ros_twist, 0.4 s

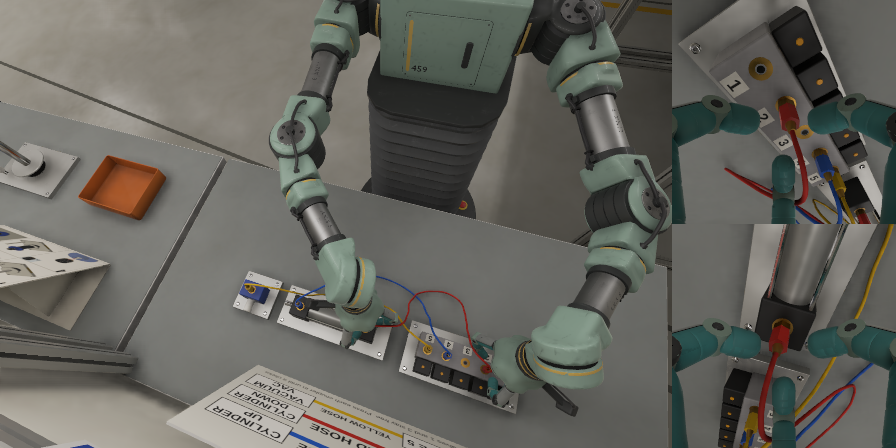R 654 -9 96, 10 10 -99, -96 26 -8, 37, tips 0 -26 133, 23 13 133, -23 13 133. L 656 259 97, 7 -12 -99, 100 0 7, 39, tips 0 27 133, 23 -14 132, -25 -15 133. Base. Camera 762 56 883, -36 -23 -90, -33 94 -11

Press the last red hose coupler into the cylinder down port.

right_twist: {linear: {x: -0.109, y: -0.045, z: 0.121}, angular: {x: 0.21, y: -0.22, z: 0.00}}
right_gripper: {position: 0.037}
right_thumb: {thumb_x: 0.000, thumb_y: 0.000, thumb_z: 0.000}
right_index: {index_x: 0.000, index_y: 0.000, index_z: 0.000}
right_middle: {middle_x: 0.000, middle_y: 0.000, middle_z: 0.000}
left_twist: {linear: {x: -0.103, y: 0.051, z: 0.123}, angular: {x: -0.27, y: -0.16, z: 0.00}}
left_gripper: {position: 0.036}
left_thumb: {thumb_x: 0.000, thumb_y: 0.000, thumb_z: 0.000}
left_index: {index_x: -0.003, index_y: 0.002, index_z: 0.000}
left_middle: {middle_x: 0.002, middle_y: 0.000, middle_z: 0.000}
cmd_vel: {linear: {x: 0.000, y: 0.000}, angular: {z: 0.000}}
